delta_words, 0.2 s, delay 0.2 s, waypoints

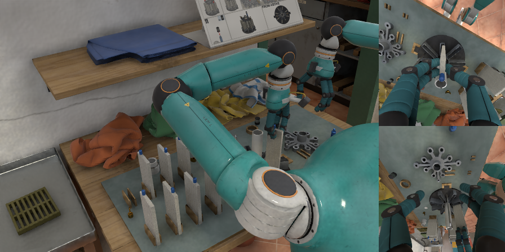R 355 565 1012, -22 97 -13, 51 0 -86, 69, tips 0 -44 146, 12 42 147, -12 43 146. L 209 562 841, 0 100 0, -60 0 -80, 4, tips 0 12 145, 12 -9 146, -12 -9 146. Base. Camera 753, -3 53 85, 100 6 0

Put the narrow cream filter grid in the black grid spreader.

R right 0 tipaway 0 open 1t500500500i500501500 L down 4 away 2 tipaway 1 tipright 1 close 4t500480490i500515492m500515492 B500500500
